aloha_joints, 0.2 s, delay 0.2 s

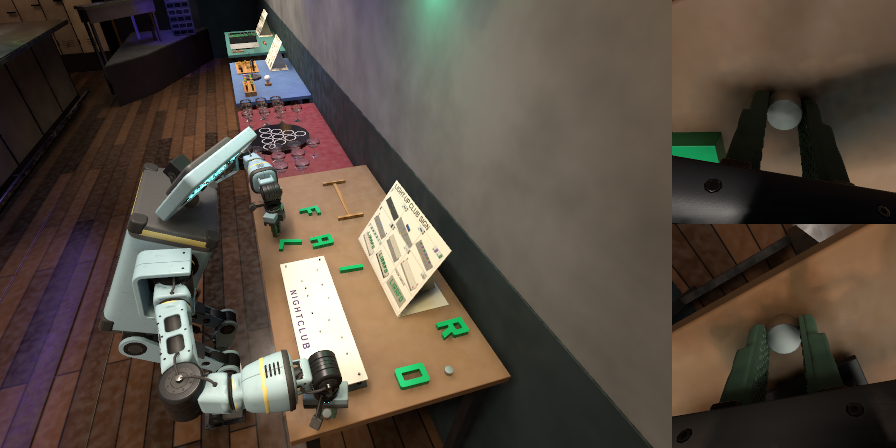R joints 110 88 -82 88 90 -88 -75, 417 -615 17, -1 0 -100, -96 27 1, 23. L joints 121 47 -94 127 88 -87 50, 401 180 16, -1 0 -100, 50 86 0, 24. Torso joints 362. Base. Camera 337 -1064 1018, 20 76 -62, 96 -27 -2
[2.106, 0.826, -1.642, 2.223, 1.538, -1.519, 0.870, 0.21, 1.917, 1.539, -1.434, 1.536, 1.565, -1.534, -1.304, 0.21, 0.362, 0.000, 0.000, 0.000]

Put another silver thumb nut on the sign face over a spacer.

[2.185, 0.733, -1.601, 2.194, 1.643, -1.559, 0.948, 0.00, 1.948, 1.539, -1.393, 1.535, 1.564, -1.607, -1.305, 0.00, 0.363, 0.000, 0.000, 0.000]
